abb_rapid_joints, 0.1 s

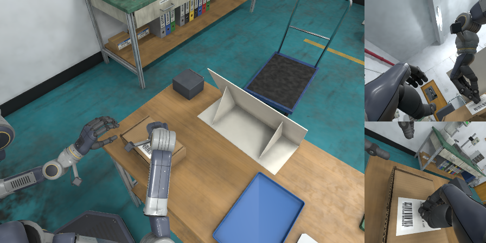R joints 26 66 -61 86 77 -75 -21, 517 -6 936, 3 9 -100, 35 93 9, 0, tips 15 47 122, 22 51 126, 5 49 125, -12 51 122, -28 53 110. L joints 14 -38 -42 129 28 21 -57, 403 78 1010, 96 0 -29, -29 2 -96, 51, tips 15 -14 124, 21 -80 125, 4 -80 125, -12 -81 122, -27 -82 109. Torso joints 511. Base. Camera 306 -471 1708, 37 49 -79, 80 -60 0
T_ROB_R: MoveAbsJ [26.2,66.0,-61.4,86.3,76.6,-74.6,-20.7], vmax, fine, tool0;
T_ROB_R: g_MoveTo 0.0;
T_ROB_R: Set_thumb [14.6,47.2,122.0];
T_ROB_R: Set_index [22.0,51.1,125.7];
T_ROB_R: Set_middle [5.0,48.8,124.6];
T_ROB_R: Set_ring [-12.2,51.1,121.8];
T_ROB_R: Set_little [-27.8,52.8,109.5];
T_ROB_L: MoveAbsJ [13.9,-37.6,-41.5,128.6,27.5,20.6,-57.2], vmax, fine, tool0;
T_ROB_L: g_MoveTo 51.1;
T_ROB_L: Set_thumb [14.9,-13.9,124.3];
T_ROB_L: Set_index [20.7,-79.9,125.2];
T_ROB_L: Set_middle [3.6,-80.2,125.2];
T_ROB_L: Set_ring [-12.3,-80.5,122.0];
T_ROB_L: Set_little [-27.5,-82.1,109.3];
Set_torso [510.8];
Set_base [0.0,0.0,0.0];

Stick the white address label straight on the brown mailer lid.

T_ROB_R: MoveAbsJ [26.1,65.6,-61.7,85.9,76.4,-74.4,-21.1], vmax, fine, tool0;
T_ROB_R: Set_thumb [20.1,76.9,103.9];
T_ROB_R: Set_index [19.1,30.2,115.5];
T_ROB_R: Set_middle [5.0,40.0,119.9];
T_ROB_R: Set_ring [-12.2,51.5,121.8];
T_ROB_R: Set_little [-27.9,53.6,109.5];
T_ROB_L: MoveAbsJ [14.9,-38.5,-38.4,133.5,29.5,12.5,-56.2], vmax, fine, tool0;
T_ROB_L: g_MoveTo 62.0;
T_ROB_L: Set_thumb [14.9,-5.9,124.3];
T_ROB_L: Set_index [20.7,-86.9,125.2];
T_ROB_L: Set_middle [3.6,-87.2,125.2];
T_ROB_L: Set_ring [-12.2,-87.5,122.0];
T_ROB_L: Set_little [-27.5,-89.1,109.3];
